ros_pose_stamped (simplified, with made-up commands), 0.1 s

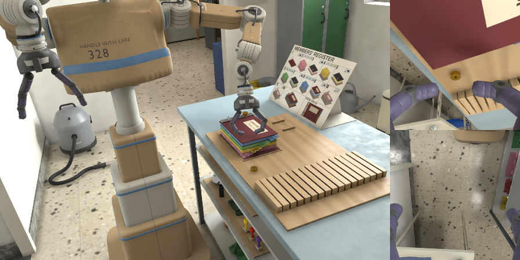R 470 -216 394, 0 0 -100, 0 100 0, 126, tips 0 -74 146, 0 74 147. L 388 385 103, 41 -13 -90, 36 93 2, 36, tips 0 27 130, 0 -26 130. Base. Camera 1310 -108 679, -85 26 -46, 34 93 -10
right_pose: {position: {x: 0.4703, y: -0.2164, z: 0.3945}, orientation: {x: 0.000, y: -1.000, z: 0.001, w: 0.000}}
right_gripper: {position: 0.1261}
right_thumb: {thumb_x: 0.0000, thumb_y: -0.0744, thumb_z: 0.1461}
right_index: {index_x: 0.0000, index_y: 0.0736, index_z: 0.1467}
left_pose: {position: {x: 0.3883, y: 0.3847, z: 0.1034}, orientation: {x: 0.180, y: 0.959, z: -0.028, w: 0.218}}
left_gripper: {position: 0.0364}
left_thumb: {thumb_x: 0.0000, thumb_y: 0.0269, thumb_z: 0.1297}
left_index: {index_x: 0.0000, index_y: -0.0261, index_z: 0.1304}
base: {forward: 0.0000, left: 0.0000, turn_left: 0.000}

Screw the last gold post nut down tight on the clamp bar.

right_pose: {position: {x: 0.4707, y: -0.2166, z: 0.3943}, orientation: {x: 0.000, y: -1.000, z: 0.001, w: 0.001}}
left_pose: {position: {x: 0.4167, y: 0.3663, z: 0.0866}, orientation: {x: 0.088, y: 0.991, z: -0.024, w: 0.095}}
left_index: {index_x: 0.0000, index_y: -0.0262, index_z: 0.1303}
